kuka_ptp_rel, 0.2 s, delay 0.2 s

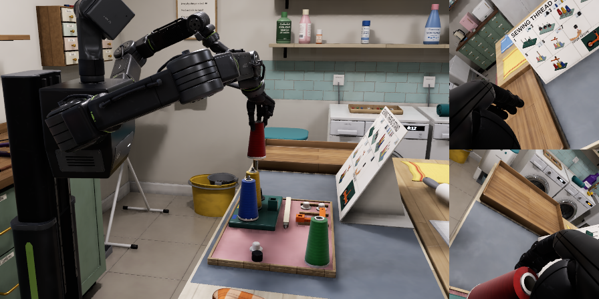R joints 113 18 -97 94 101 -53 18, 489 87 248, -1 0 -100, 50 87 -1, 31, tips 13 18 104, 20 60 105, 4 61 105, -9 36 47, -18 35 43. L joints 30 113 1 110 110 -76 20, 393 412 366, 0 0 -100, -100 0 0, 81, tips 13 10 103, 18 -89 104, 3 -90 105, -11 -90 102, -24 -88 86. Torso joints 704. Base. Camera 436 -1170 500, -3 97 -25, 100 3 0

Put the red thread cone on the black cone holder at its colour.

R: PTP_REL {A1 -1.51, A2 0.39, A3 -1.50, A4 1.79, A5 -3.08, A6 2.23, A7 1.70}
R: GRIP(15.8)
R: SET_thumb({thumb_x -0.9, thumb_y 0.6, thumb_z -0.8})
L: PTP_REL {A1 -0.07, A2 0.01, A3 0.04, A4 -0.01, A5 0.00, A6 0.02, A7 0.00}
